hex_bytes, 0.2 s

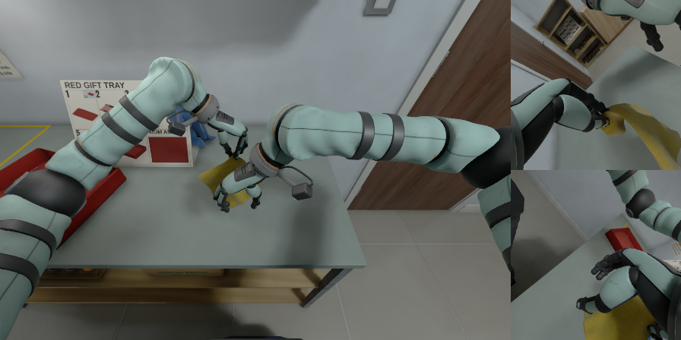R -32 351 226, 0 100 0, -100 0 -7, 44, tips 12 11 105, 18 68 105, 4 67 106. L -51 329 365, 0 100 0, -100 0 -8, 0, tips 13 -30 105, 22 -40 105, 5 -43 107. Base. Head 0 36. Camera 1315, 0 73 68, 100 0 0

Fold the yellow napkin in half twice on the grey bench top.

800800800800800800745800800800800800800800800800800800800800800800FFF800800800800800800800800800800800800800800
